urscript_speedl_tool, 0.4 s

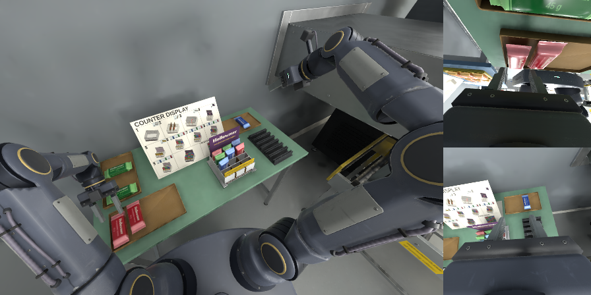R 214 267 546, -34 71 62, 89 2 46, 52. L -427 601 183, 36 71 -61, 86 0 51, 52. Base. Camera 1534, 0 75 66, 100 0 0

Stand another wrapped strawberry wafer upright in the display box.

speedl(in_tool([0.000, 0.000, 0.000, 0.00, 0.00, 0.00]), a=5) # right
rq_move(135) # right
speedl(in_tool([0.020, -0.005, 0.017, 0.01, 0.01, -0.01]), a=5) # left
rq_move(134) # left
set_base([0.000, 0.000, 0.000])
